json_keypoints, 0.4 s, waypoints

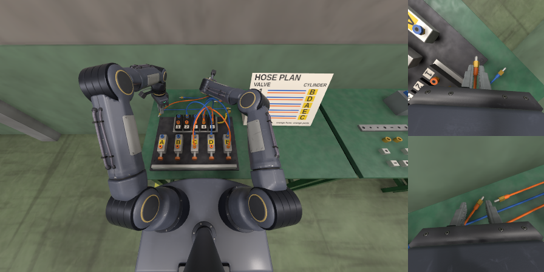R 783 -60 61, 69 -20 -70, -28 -96 0, 40. L 565 251 99, -12 17 -98, 80 60 0, 10. Base. Head 0 60. Camera 41 1 715, 50 0 -87, 0 -100 0
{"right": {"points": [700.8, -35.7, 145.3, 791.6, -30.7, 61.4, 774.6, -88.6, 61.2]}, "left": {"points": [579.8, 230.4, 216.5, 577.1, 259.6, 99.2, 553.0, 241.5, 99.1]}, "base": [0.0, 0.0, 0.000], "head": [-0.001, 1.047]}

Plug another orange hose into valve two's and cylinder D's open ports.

{"right": {"points": [716.6, -40.8, 100.3, 808.7, -36.6, 17.8, 791.7, -94.5, 17.9]}, "left": {"points": [580.0, 230.4, 216.5, 573.3, 256.6, 99.2, 557.2, 244.5, 99.1]}, "base": [0.0, -0.1, 0.000]}
